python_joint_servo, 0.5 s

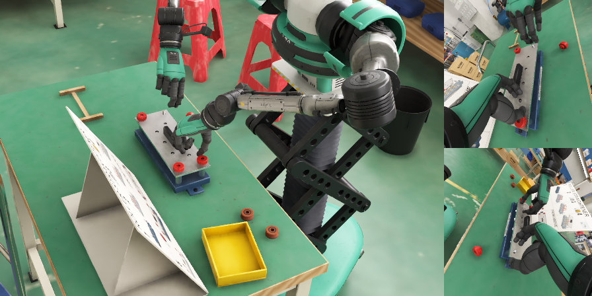R joints 89 70 -93 129 83 -45 -20, 406 -124 102, 16 -4 -99, 26 97 0, 36, tips 15 22 124, 24 72 125, 6 73 125, -10 40 66, -21 39 59. L joints 113 53 -123 120 77 -32 17, 440 81 76, 0 0 -100, -57 82 0, 28, tips 15 -29 123, 24 -72 126, 6 -73 126, -10 -40 66, -21 -39 59. Torso joints 243. Base. Camera 996 1161 1053, -40 -67 -62, -88 48 5
right.servo_j([1.547, 1.219, -1.621, 2.252, 1.455, -0.793, -0.343])
right.gripper.move(0.036)
right.move_thumb(0.015, 0.022, 0.124)
right.move_index(0.024, 0.072, 0.125)
right.move_middle(0.006, 0.073, 0.125)
right.move_ring(-0.010, 0.040, 0.066)
right.move_little(-0.021, 0.039, 0.059)
left.servo_j([1.964, 0.929, -2.143, 2.102, 1.335, -0.552, 0.302])
left.gripper.move(0.028)
left.move_thumb(0.015, -0.029, 0.123)
left.move_index(0.024, -0.072, 0.126)
left.move_middle(0.006, -0.073, 0.126)
left.move_ring(-0.010, -0.040, 0.066)
left.move_little(-0.021, -0.039, 0.059)
torso.move(0.243)
base.move(0.000, 0.000, 0.000)

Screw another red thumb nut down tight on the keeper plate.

right.servo_j([1.505, 1.314, -1.622, 2.317, 1.609, -0.747, -0.866])
right.move_thumb(0.015, 0.021, 0.124)
right.move_little(-0.021, 0.040, 0.059)
left.servo_j([1.977, 1.054, -2.168, 2.136, 1.399, -0.561, 0.161])
left.gripper.move(0.038)
left.move_thumb(0.017, -0.019, 0.125)
left.move_index(0.024, -0.073, 0.126)
left.move_little(-0.020, -0.039, 0.059)
torso.move(0.245)
base.move(0.000, 0.000, 0.001)
